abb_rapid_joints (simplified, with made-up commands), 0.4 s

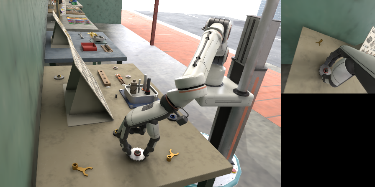R joints -55 55 57 -61 74 72, 599 565 30, 1 2 -100, 94 -34 0, 41, tips 21 36 176, 34 95 178, 9 101 177, -14 57 90, -30 56 81. Torso joints 463. Base. Camera 725 1117 534, -19 -87 -45, -98 16 9
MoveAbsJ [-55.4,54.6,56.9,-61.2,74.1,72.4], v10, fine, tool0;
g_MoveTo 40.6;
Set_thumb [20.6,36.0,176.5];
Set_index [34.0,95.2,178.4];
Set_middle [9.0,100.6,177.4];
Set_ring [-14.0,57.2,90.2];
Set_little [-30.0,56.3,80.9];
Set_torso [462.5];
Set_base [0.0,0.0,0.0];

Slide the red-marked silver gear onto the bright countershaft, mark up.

MoveAbsJ [-55.4,53.5,55.8,-61.2,76.1,70.2], v60, fine, tool0;
g_MoveTo 25.6;
Set_thumb [23.0,55.5,171.8];
Set_index [32.0,83.8,175.3];
Set_middle [8.9,93.8,175.5];
Set_ring [-13.9,58.2,83.7];
Set_little [-30.0,58.0,75.6];
